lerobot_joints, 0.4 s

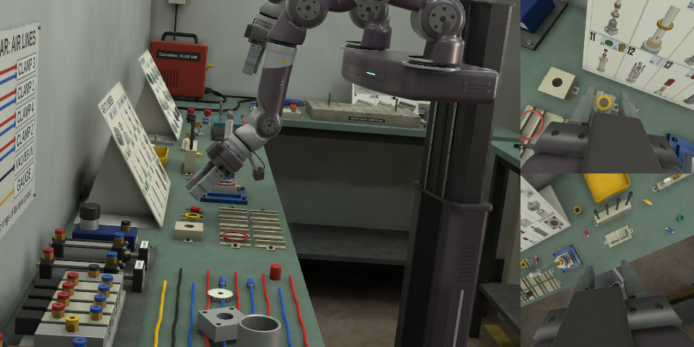R joints 27 -2 39 121 0 6 0, 336 -328 313, 23 -12 -97, -45 -89 0, 50. L joints -15 65 37 70 16 -36 -3, 561 89 76, 68 -1 -73, -2 -100 0, 45. Torso joints 933. Base. Camera 951 1854 543, -29 -93 -22, -96 27 9
{"right_j1.pos": 26.7, "right_j2.pos": -1.7, "right_j3.pos": 39.1, "right_j4.pos": 121.3, "right_j5.pos": 0.1, "right_j6.pos": 6.3, "right_j7.pos": 0.0, "right_grip.pos": 53, "left_j1.pos": -15.4, "left_j2.pos": 65.4, "left_j3.pos": 37.2, "left_j4.pos": 70.2, "left_j5.pos": 16.4, "left_j6.pos": -36.1, "left_j7.pos": -3.2, "left_grip.pos": 48, "t1.pos": 932.7, "forward.pos": 0.0, "left.pos": 0.0, "turn_left.pos": 0.0}

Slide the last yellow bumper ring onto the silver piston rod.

{"right_j1.pos": 26.7, "right_j2.pos": -1.7, "right_j3.pos": 39.1, "right_j4.pos": 121.3, "right_j5.pos": -1.0, "right_j6.pos": 6.3, "right_j7.pos": 0.9, "right_grip.pos": 53, "left_j1.pos": -15.3, "left_j2.pos": 66.6, "left_j3.pos": 36.9, "left_j4.pos": 69.2, "left_j5.pos": 16.4, "left_j6.pos": -36.1, "left_j7.pos": -3.2, "left_grip.pos": 48, "t1.pos": 932.5, "forward.pos": -0.1, "left.pos": -0.2, "turn_left.pos": 0.0}
